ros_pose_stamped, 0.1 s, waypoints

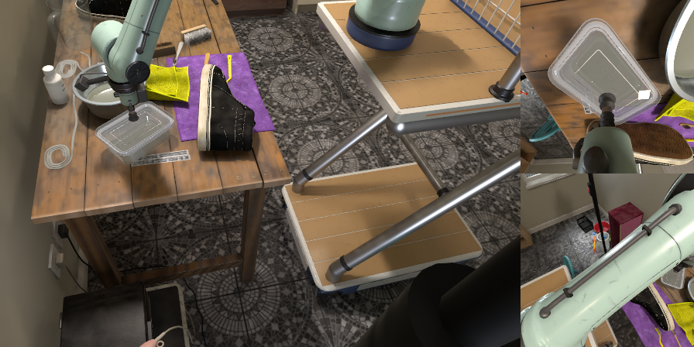R 888 -34 89, 0 0 -100, 12 -99 0, 40. Camera 805 705 730, -21 -61 -77, -97 25 7
pose: {position: {x: 0.8880, y: -0.0345, z: 0.0889}, orientation: {x: 0.998, y: 0.063, z: 0.002, w: 0.000}}
gripper: {position: 0.0400}

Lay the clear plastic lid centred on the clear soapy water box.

pose: {position: {x: 0.8715, y: -0.0287, z: 0.1691}, orientation: {x: 0.998, y: 0.063, z: 0.001, w: 0.000}}
